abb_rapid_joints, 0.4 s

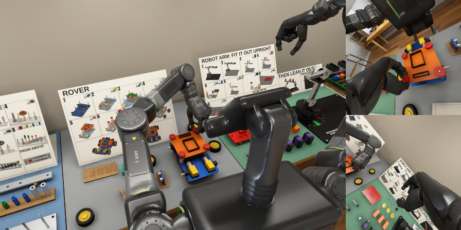R joints 140 56 -75 76 103 -105 4, 461 -351 409, 0 0 -100, 91 42 0, 17, tips 15 24 124, 15 69 126, 6 44 74, -10 40 66, -21 40 59. L joints 105 0 -86 52 129 -104 -99, 482 -50 103, 0 0 -100, 93 37 -1, 17, tips 15 -30 124, 24 -63 125, 6 -62 126, -10 -43 56, -22 -42 51. Torso joints 180. Base. Camera -156 249 758, 73 -23 -64, -30 -95 0
T_ROB_R: MoveAbsJ [140.4,56.3,-74.9,76.2,102.9,-105.1,4.2], vmax, fine, tool0;
T_ROB_R: g_MoveTo 17.3;
T_ROB_R: Set_thumb [15.4,24.2,124.1];
T_ROB_R: Set_index [15.4,69.4,125.7];
T_ROB_R: Set_middle [6.5,43.6,73.8];
T_ROB_R: Set_ring [-9.8,40.0,65.8];
T_ROB_R: Set_little [-20.9,39.6,59.4];
T_ROB_L: MoveAbsJ [105.2,0.1,-86.2,52.3,129.1,-104.4,-98.9], vmax, fine, tool0;
T_ROB_L: g_MoveTo 17.4;
T_ROB_L: Set_thumb [14.7,-29.9,124.2];
T_ROB_L: Set_index [23.9,-62.6,125.1];
T_ROB_L: Set_middle [6.2,-61.9,125.7];
T_ROB_L: Set_ring [-10.1,-42.5,56.1];
T_ROB_L: Set_little [-21.7,-41.5,51.1];
Set_torso [179.8];
Set_base [0.0,0.0,0.0];

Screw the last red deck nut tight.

T_ROB_R: MoveAbsJ [140.4,56.3,-74.9,76.3,102.9,-105.0,4.4], vmax, fine, tool0;
T_ROB_R: g_MoveTo 17.9;
T_ROB_R: Set_thumb [15.8,23.8,124.7];
T_ROB_R: Set_index [15.3,68.4,125.4];
T_ROB_R: Set_middle [6.5,43.7,73.8];
T_ROB_R: Set_ring [-9.9,40.1,65.8];
T_ROB_R: Set_little [-21.0,39.2,60.0];
T_ROB_L: MoveAbsJ [112.1,-10.9,-104.3,39.8,137.4,-115.6,-131.3], vmax, fine, tool0;
T_ROB_L: g_MoveTo 2.7;
T_ROB_L: Set_thumb [15.3,-41.5,121.2];
T_ROB_L: Set_index [22.5,-58.2,123.5];
T_ROB_L: Set_middle [6.1,-56.0,122.8];
T_ROB_L: Set_ring [-10.6,-42.1,56.6];
T_ROB_L: Set_little [-21.2,-41.0,51.8];
